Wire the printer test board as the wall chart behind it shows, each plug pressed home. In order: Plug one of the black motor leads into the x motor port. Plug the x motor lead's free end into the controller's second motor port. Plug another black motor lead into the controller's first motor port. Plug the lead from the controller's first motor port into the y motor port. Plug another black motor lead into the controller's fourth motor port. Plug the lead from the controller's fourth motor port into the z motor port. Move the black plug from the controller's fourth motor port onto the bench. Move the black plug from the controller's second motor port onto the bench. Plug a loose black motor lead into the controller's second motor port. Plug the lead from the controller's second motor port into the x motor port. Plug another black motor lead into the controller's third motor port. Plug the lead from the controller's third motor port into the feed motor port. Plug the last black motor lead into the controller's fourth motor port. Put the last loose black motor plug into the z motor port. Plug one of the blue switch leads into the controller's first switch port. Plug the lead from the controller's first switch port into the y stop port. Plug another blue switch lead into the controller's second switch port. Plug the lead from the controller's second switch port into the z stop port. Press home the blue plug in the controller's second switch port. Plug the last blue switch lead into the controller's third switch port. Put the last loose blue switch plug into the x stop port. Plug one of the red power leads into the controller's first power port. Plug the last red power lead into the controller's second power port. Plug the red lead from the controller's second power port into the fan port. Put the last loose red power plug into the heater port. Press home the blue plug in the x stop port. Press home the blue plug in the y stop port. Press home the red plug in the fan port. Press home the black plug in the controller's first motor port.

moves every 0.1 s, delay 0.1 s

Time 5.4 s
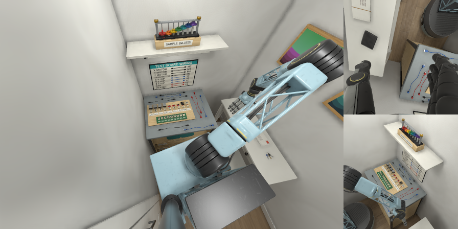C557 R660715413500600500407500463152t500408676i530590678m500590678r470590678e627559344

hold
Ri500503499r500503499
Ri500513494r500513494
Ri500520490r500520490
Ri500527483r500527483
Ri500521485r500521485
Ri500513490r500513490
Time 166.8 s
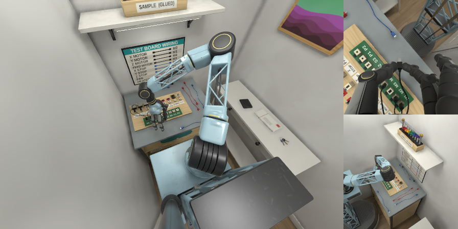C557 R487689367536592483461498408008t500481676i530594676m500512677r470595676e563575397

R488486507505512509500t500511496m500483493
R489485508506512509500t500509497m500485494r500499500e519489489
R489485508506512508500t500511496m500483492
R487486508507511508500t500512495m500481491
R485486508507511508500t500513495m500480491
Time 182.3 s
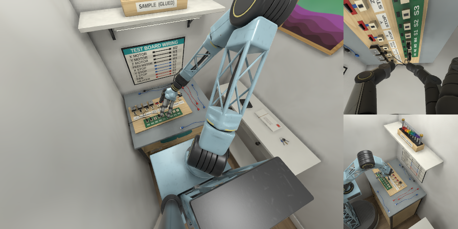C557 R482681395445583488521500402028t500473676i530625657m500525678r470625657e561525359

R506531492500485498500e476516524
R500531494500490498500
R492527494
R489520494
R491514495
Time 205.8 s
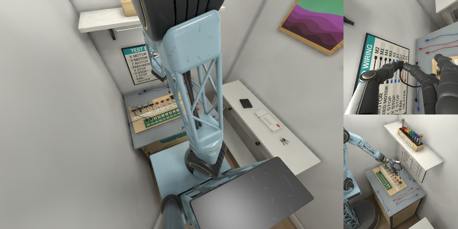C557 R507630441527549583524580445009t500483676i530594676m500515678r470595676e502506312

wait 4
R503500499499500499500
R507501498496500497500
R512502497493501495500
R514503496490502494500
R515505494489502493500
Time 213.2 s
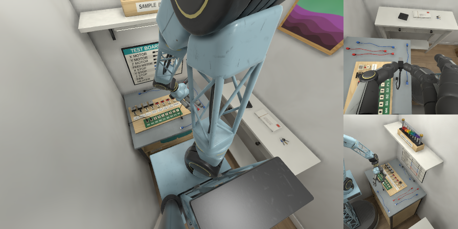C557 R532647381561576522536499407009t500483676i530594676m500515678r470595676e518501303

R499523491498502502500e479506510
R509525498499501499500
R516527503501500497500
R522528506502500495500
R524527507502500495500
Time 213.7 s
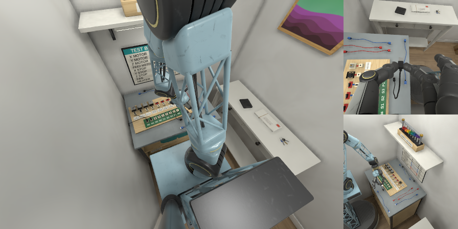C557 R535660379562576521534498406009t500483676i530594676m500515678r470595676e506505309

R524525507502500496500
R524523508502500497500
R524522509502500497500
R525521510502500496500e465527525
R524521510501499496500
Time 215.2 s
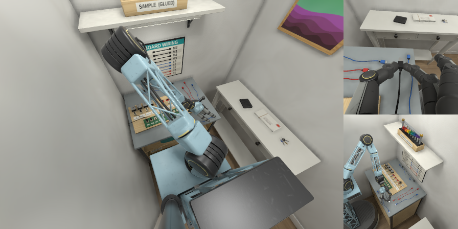C557 R573696393574563525533499406009t500483676i530594676m500515678r470595676e461554355

R520526510
R518527509
R516527507
R512526505
R509523502
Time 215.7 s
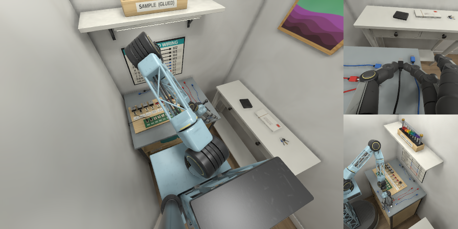C557 R582710398574563525533499406009t500483676i530594676m500515678r470595676e472566373

R506517501
R503512500
R501505500500500500500
hold
hold
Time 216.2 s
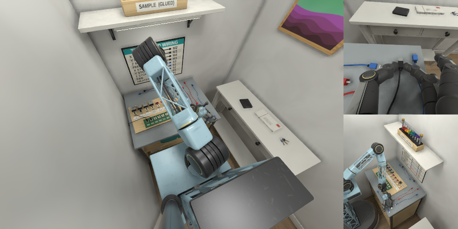C557 R584717398574563525533499406009t500483676i530594676m500515678r470595676e476573380

hold
R501501501497500499500
R502503502495500498500
R501503502496500498500
R501502501497500499500t500511495m500482492
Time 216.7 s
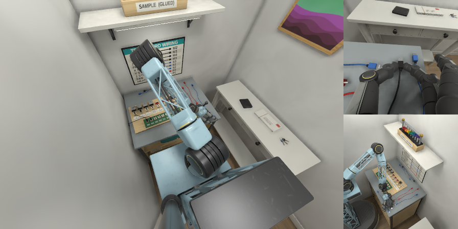C557 R585718399575562522533494406009t500483676i530594676m500515678r470595676e473576379

Rt500504499m500494498
R500500500t500499500m500501500
hold
Rt500499500
Rt500499500m500500499
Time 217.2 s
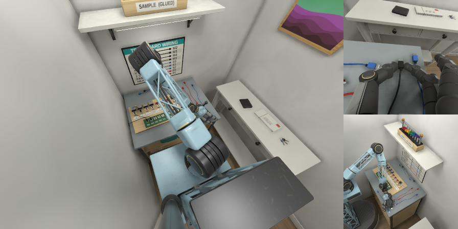C557 R585718399575562521533492406012t500482676i530594676m500517679r470595676e471577379

Rt500496500m500502500
Rt500493500i500510495m500506500r500510495
Rt500492500i500517491r500517491
Rt500492500i500517490m500503500r500521487
Ri500516490r500517487
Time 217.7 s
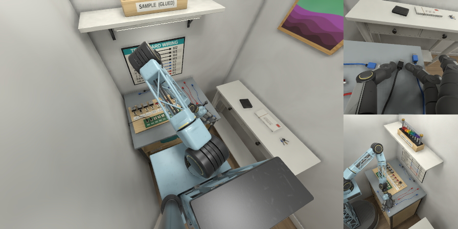C557 R585718399575562521533492406023t500476675i530607670m500523678r470608670e471577379

Ri500512491r500512490
R500500500i500510492
R500496500r500504496
R500491500i500503497r500502498
R500479499501500500500t500502501i500505496r500502499
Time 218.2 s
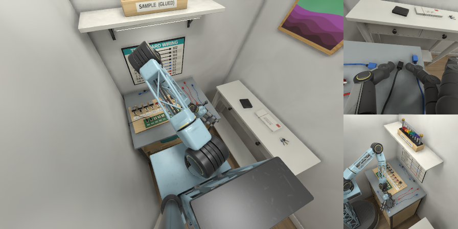C557 R585716399575562521533492406028t500472675i530620661m500523678r470623658e471575378

R497469499503500500500t500503501
R487462499507500496500t500503500e496465476
R478462499508500492500i500504496e485473470
R478469499507500490500
R484479500504500491500t500501500i500503497
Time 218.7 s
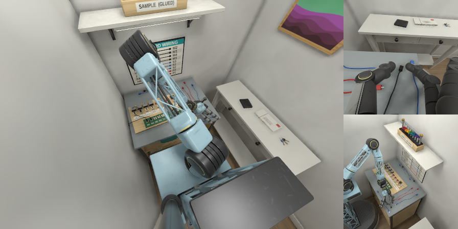C557 R579700398579556527533499406025t500474676i530622659m500523678r470625657e469562369

R492490501i500504496
R498497501
hold
hold
hold
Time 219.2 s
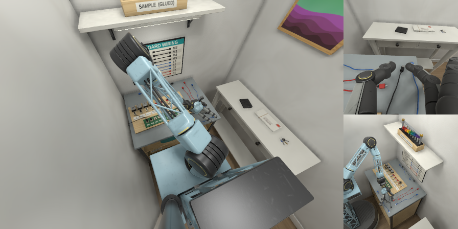C557 R576696398582550528533499406024t500475676i530622660m500523678r470625657e462562362

hold
R500501499
R499502498e504498502
R499502498500501501500
R499503498499501502500e509494504
R498503498498501502500e510493505
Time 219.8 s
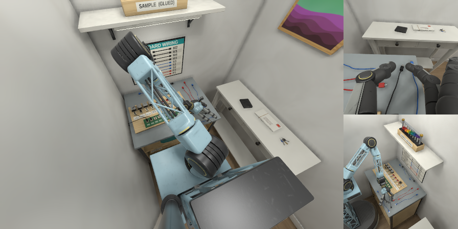C557 R575697398582551527532499405024t500475676i530622660m500523678r470625657e463561363

R497504497498501502500e512492505
R497505496498501502500e514491505
R497505495498501503500e516490505
R496505495498502504500e518489505
R495505496498502504500e520487505
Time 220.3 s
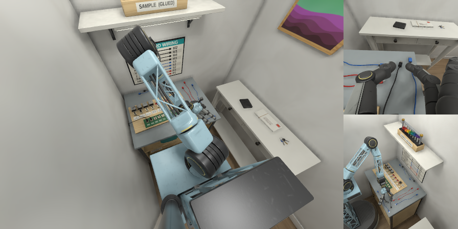C557 R574700396580555524531497405024t500475676i530622660m500523678r470625657e470558366

R494505496497501504500e522487506
R494504496497501504500e523486505
R494503496497502504500e525485505
R493503496497502505500e527484504
R491502497497502505500e528483503
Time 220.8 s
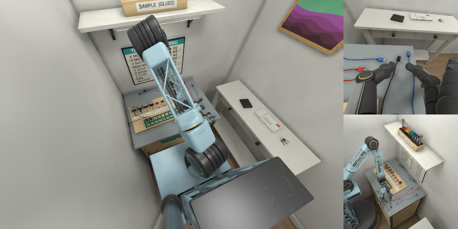C557 R570702393577561519528494404024t500475676i530622660m500523678r470625657e480551368

R491501498497501505500e528483502
R491500499498501506500e530482500
R491498499498501506500e531482499
R490496499498501506500e531481498
R489495500498501506500e531481496
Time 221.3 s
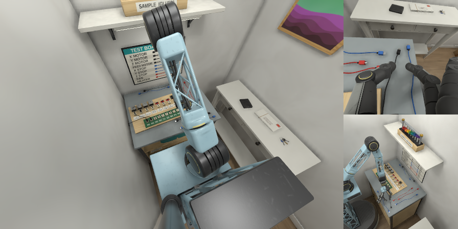C557 R565702392571569515527493404024t500475676i530622660m500523678r470625657e498540369

R490494501498501505500e532482495
R490491502498501505500e532482493
R490489503498501506500e532481491
R491488504499500506500e531481489
R492487504499500505500e530482488
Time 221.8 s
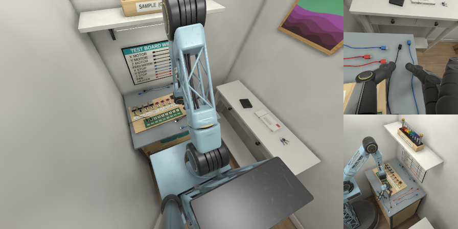C557 R560698393565575512526492404024t500475676i530622660m500523678r470625657e511532366

R492485504499500505500e529482486
R492483505499500505500e528482485
R493482505500500504500e526483484
R493481505500499504500e525484483
R494481505500499504500e523485481
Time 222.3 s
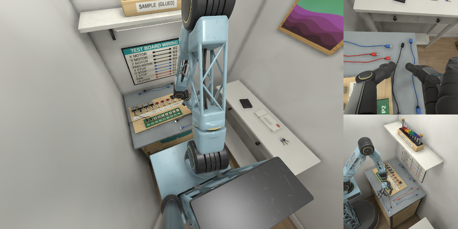C557 R555689395559580511527493404024t500475676i530622660m500523678r470625657e525523359

R495480504500499503500e521485480
R496479504500499503500e520486480
R496479504500499503500e518486480
R497479504e516487480
R498479503501499502500e514488480
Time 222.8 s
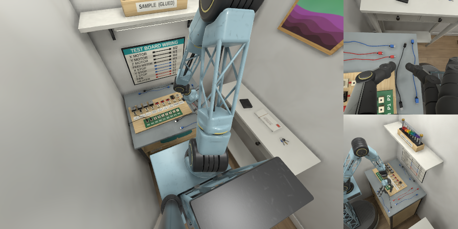C557 R553679398554583512529495405024t500475676i530622660m500523678r470625657e535516348

R498479502e513489479
R499480502500498501500
R499481502500498501500e509491481
R498482502
R500483500501499501500e508492483
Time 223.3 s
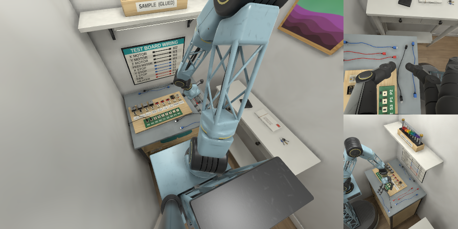C557 R552668399552584515532497405024t500475676i530622660m500523678r470625657e541510338

R499484501
R500484500e506494484
R499486500500499500500
R500488500
R500489500500499500500e503496489
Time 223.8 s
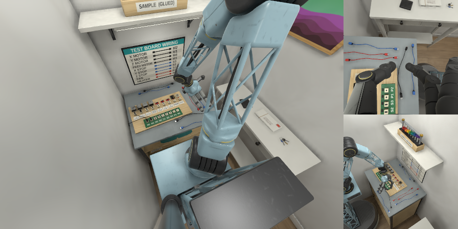C557 R551660399551585516534498406024t500475676i530622660m500523678r470625657e544506328

R500490500500499500500
R500492500
R499494500500499500500
R499495500e502499496
hold
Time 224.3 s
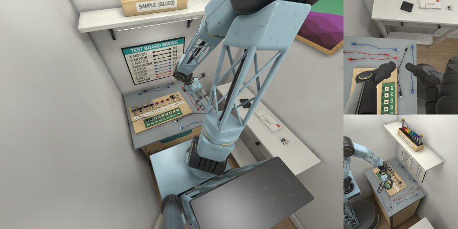C557 R551656399551584517535498406024t500475676i530622660m500523678r470625657e545505324

R501498500
hold
hold
hold
hold
hold
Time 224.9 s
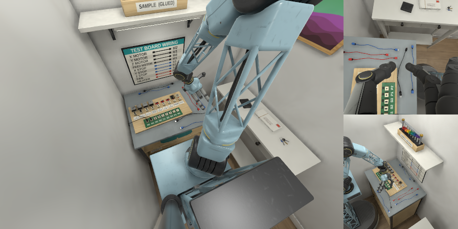C557 R551655399551585517535498406024t500475676i530622660m500523678r470625657e545504324

Re508501502
Re512502503
Re513502504
Re512502504
Re513503504
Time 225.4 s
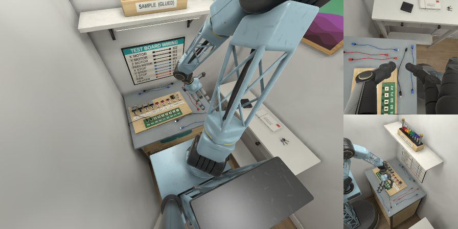C557 R551655399551585517535498406024t500475676i530622660m500523678r470625657e549505325

Re514503503
Re514503503
Re515504504
Re515504505
Re516504505
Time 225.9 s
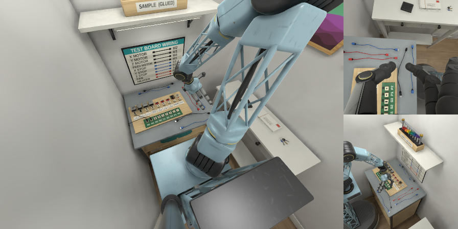C557 R551655399551585517535498406024t500475676i530622660m500523678r470625657e557507327

Re517505505
Re518506505
Re519507506
Re520507507
Re520508507
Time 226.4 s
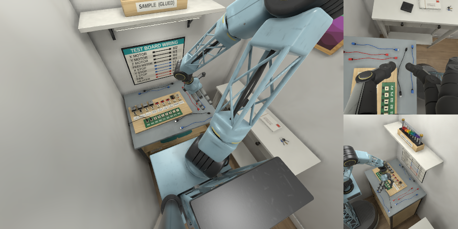C557 R551655399551585517535498406024t500475676i530622660m500523678r470625657e565509329

Re521509507
Re522510507
Re523511508
Re524512509
Re524514510
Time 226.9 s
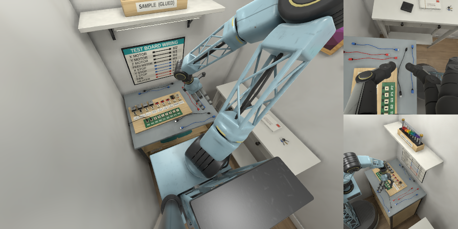C557 R551655399551585517535498406024t500475676i530622660m500523678r470625657e578515333

Re525515510
Re525516510
Re525517510
Re524518511
Re524520511
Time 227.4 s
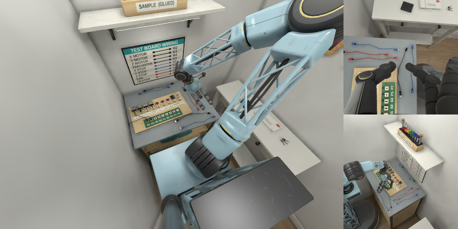C557 R551655399550585517535498406024t500475676i530622660m500523678r470625657e589522337

Re524521511
Re524522511
Re523523512
Re523524513
Re522525513
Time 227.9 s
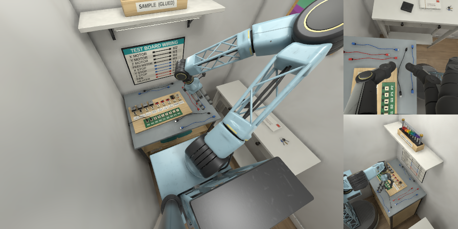C557 R551655399550585517535498406024t500475676i530622660m500523678r470625657e602532343

Re521526512
Re520527512
Re519528512
Re518528512
Re517529513
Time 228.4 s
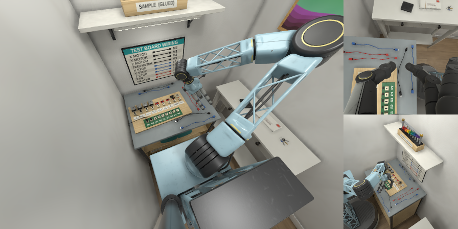C557 R551655399550585517535498406024t500475676i530622660m500523678r470625657e615549350

Re516530513
Re515531513
Re514532512
Re512532512
Re511533512
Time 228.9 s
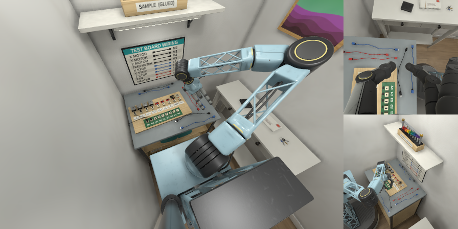C557 R551655399550585517535498406024t500475676i530622660m500523678r470625657e622562355

Re510533512
Re509533512
Re508534512
Re506534512
Re505534512
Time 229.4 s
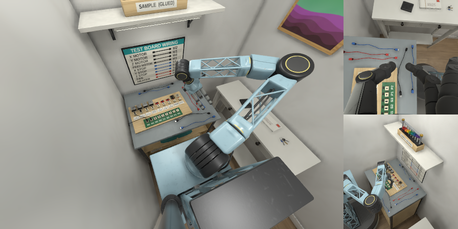C557 R551655399550585517535498406024t500475676i530622660m500523678r470625657e627579360

Re504532511
hold
hold
hold
hold
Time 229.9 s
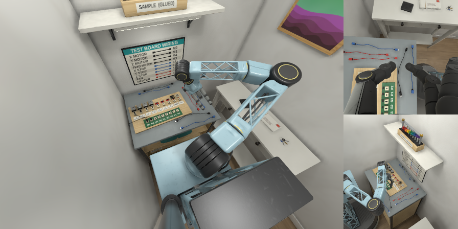C557 R551656399550585517535498406024t500475676i530622660m500523678r470625657e629591364

hold
R495501498499500502500t500498500m500502500
R489501497498500506500e500495497
R482504498496500510500e499484493
R477505498495499513500e499475490
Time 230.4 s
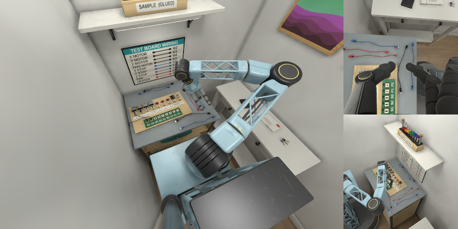C557 R547656398544588514535498406027t500474676i530622660m500524679r470625657e629588363

R472507498494499515500e499474489
R471508497494499516500e499475488
R471509496494500516500e501486491
R470509496494500517500
R468510496494499517500
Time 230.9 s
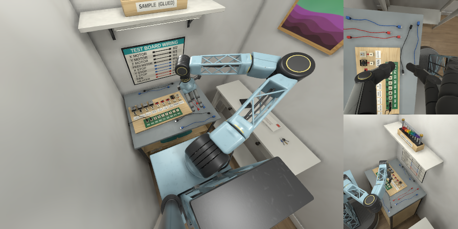C557 R533660396523597506537497407028t500473676i530622660m500525679r470625657e627578360

R468511496494499517500
R466511495494499516500
R464513494494499516500e504538511
R463515494494499516500
R464516494495500516500e502544511
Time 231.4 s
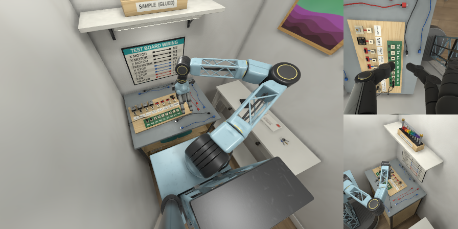C557 R513667393494600495539497408028t500473676i530622660m500525679r470625657e629596366

R464515493495500515500
R463516493495500513500
R461517494496500512500e489534516
R458518494497499511500
R458519493497499511500e484536518
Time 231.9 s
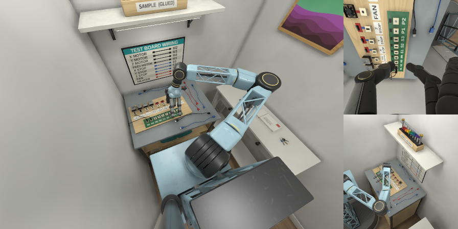C557 R495675390474596487539498408028t500473676i530622660m500525679r470625657e627610372

R458521492496500511500
R459522490496500511500
R461524489497500510500e485539512
R465526489497500509500
R469529490497500508500
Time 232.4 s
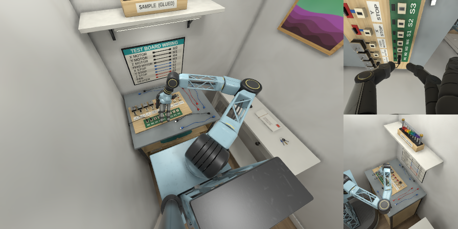C557 R472687384458588480540499409028t500473676i530622660m500525679r470625657e616632381

R476528491e490529505
R482527491500500503500
R488522493
R492515496
R496508498
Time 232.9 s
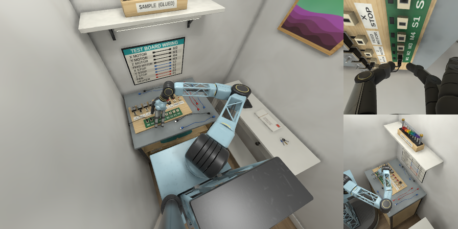C557 R464700381453586479541500409028t500473676i530622660m500525679r470625657e612641383

hold
hold
hold
R496507499e496506502
R492514498
R489518497
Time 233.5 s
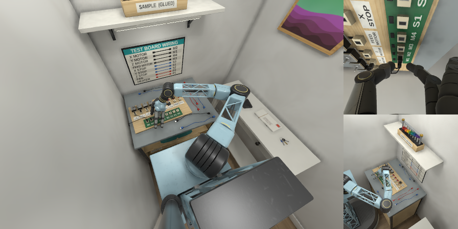C557 R463701381453586479540500409028t500473676i530622660m500525679r470625657e610643384

R490517497e491511504
R493513496
R496509497
hold
hold
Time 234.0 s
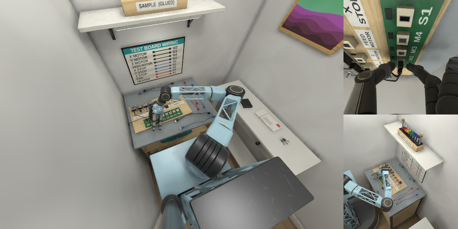C557 R459709379453586479541500409028t500473676i530622660m500525679r470625657e606647386

hold
Rt500504500i500503497m500495500
Rt500505500m500494500
Rt500505500m500494500
Rt500505500m500494500
Rt500505500m500494500
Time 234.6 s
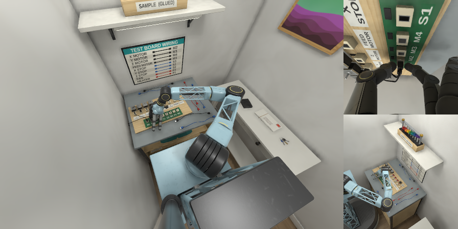C557 R459709379453586479541500409019t500477676i530621660m500519679r470625657e607647386

Rt500505500m500494500
Rt500501500m500498499
Rt500509496i500502498m500485493r500498501
Rt500518492i500499501m500472486r500495505
Rt500524488i500495504m500463479r500493506
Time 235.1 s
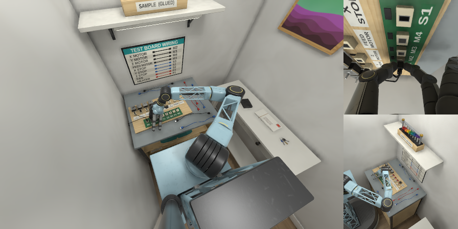C557 R459709379453586479541500409011t500481676i530620661m500515678r470624658e607647386

Ri500493505m500464480r500492506
Rt500523489i500492506r500492506
Ri500492505r500492506
Ri500492505r500492505
Ri500493504r500492505
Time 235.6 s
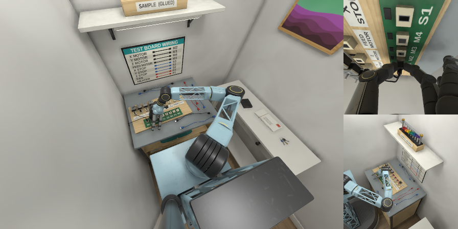C557 R459709379453586479541500409008t500482675i530609669m500514678r470611668e607647386

Ri500493504r500492505
Ri500494503r500492505
Ri500495503r500493504
Ri500495502r500496502
hold
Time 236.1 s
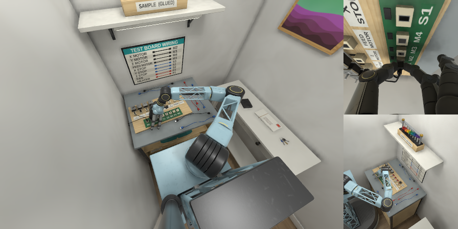C557 R459709379453586479541500409008t500482675i530600674m500514678r470600674e607647386

hold
R500498501i500498501r500498500
R501497502
R501496502r500497501
R501495502
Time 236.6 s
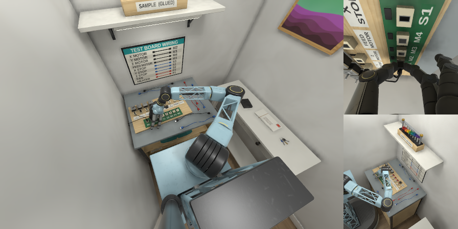C557 R459709379453586479541500409008t500482675i530595676m500514678r470596675e607647386

R501494501
hold
R500495501
R500496502
R500496502
